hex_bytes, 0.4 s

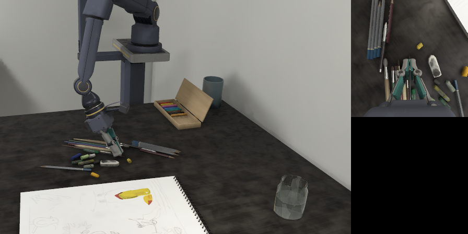R -139 624 1165, 48 87 -10, -20 0 -98, 3. Camera 643, 3 39 92, 100 -7 0

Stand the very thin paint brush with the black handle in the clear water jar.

8A7804764800800800FF6
